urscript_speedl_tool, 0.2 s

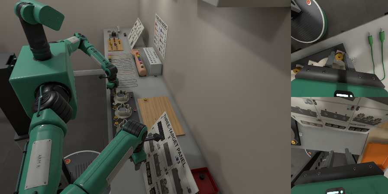R -22 702 419, 0 100 0, 48 0 -88, 36. L -228 881 1141, 0 100 0, 35 0 94, 32. Base. Camera 900, 2 62 78, 100 -3 0

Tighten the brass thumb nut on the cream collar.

speedl(in_tool([0.000, 0.000, 0.000, 0.00, 0.00, 0.00]), a=5) # right
rq_move(171) # right
speedl(in_tool([0.000, 0.000, 0.000, 0.00, 0.00, 0.00]), a=5) # left
rq_move(181) # left
set_base([0.000, 0.000, 0.00])
